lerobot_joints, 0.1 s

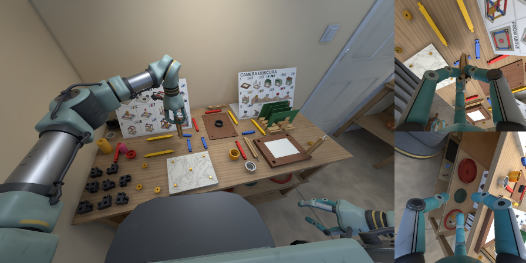R joints 9 112 -85 125 42 23 39, 194 -435 45, 43 43 -79, 90 -10 43, 49, tips 0 -33 147, 28 16 147, -28 17 147. L joints 90 12 -84 69 -131 118 25, 582 44 185, 0 0 -100, 99 13 0, 11, tips 0 17 146, 6 -4 142, -14 -9 146. Torso joints 329. Base. Head -6 46. Camera 105 -9 604, 69 -7 -72, -10 -100 0
{"right_j1.pos": 9.0, "right_j2.pos": 112.4, "right_j3.pos": -85.2, "right_j4.pos": 124.7, "right_j5.pos": 42.4, "right_j6.pos": 22.7, "right_j7.pos": 39.4, "right_grip.pos": 35, "right_thumb_x.pos": 0.0, "right_thumb_y.pos": -32.7, "right_thumb_z.pos": 146.7, "right_index_x.pos": 28.1, "right_index_y.pos": 16.4, "right_index_z.pos": 146.5, "right_middle_x.pos": -28.4, "right_middle_y.pos": 16.6, "right_middle_z.pos": 146.8, "left_j1.pos": 90.2, "left_j2.pos": 11.6, "left_j3.pos": -84.1, "left_j4.pos": 69.0, "left_j5.pos": -131.5, "left_j6.pos": 117.6, "left_j7.pos": 25.0, "left_grip.pos": 8, "left_thumb_x.pos": 0.0, "left_thumb_y.pos": 17.0, "left_thumb_z.pos": 145.7, "left_index_x.pos": 6.2, "left_index_y.pos": -3.7, "left_index_z.pos": 141.6, "left_middle_x.pos": -14.4, "left_middle_y.pos": -8.9, "left_middle_z.pos": 145.9, "t1.pos": 328.9, "forward.pos": 0.0, "left.pos": 0.0, "turn_left.pos": 0.0, "pan.pos": -5.7, "tilt.pos": 46.0}

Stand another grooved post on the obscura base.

{"right_j1.pos": 8.5, "right_j2.pos": 112.2, "right_j3.pos": -84.9, "right_j4.pos": 124.0, "right_j5.pos": 41.8, "right_j6.pos": 23.5, "right_j7.pos": 39.8, "right_grip.pos": 35, "right_thumb_x.pos": 0.0, "right_thumb_y.pos": -32.7, "right_thumb_z.pos": 146.8, "right_index_x.pos": 28.3, "right_index_y.pos": 16.5, "right_index_z.pos": 146.6, "right_middle_x.pos": -28.4, "right_middle_y.pos": 16.1, "right_middle_z.pos": 146.9, "left_j1.pos": 90.3, "left_j2.pos": 11.2, "left_j3.pos": -84.2, "left_j4.pos": 68.6, "left_j5.pos": -131.5, "left_j6.pos": 117.6, "left_j7.pos": 25.1, "left_grip.pos": 0, "left_thumb_x.pos": 0.0, "left_thumb_y.pos": 4.6, "left_thumb_z.pos": 140.3, "left_index_x.pos": 0.3, "left_index_y.pos": -2.5, "left_index_z.pos": 138.5, "left_middle_x.pos": -1.6, "left_middle_y.pos": 6.6, "left_middle_z.pos": 136.6, "t1.pos": 328.9, "forward.pos": 0.0, "left.pos": -16.3, "turn_left.pos": -0.4, "pan.pos": -5.7, "tilt.pos": 46.0}
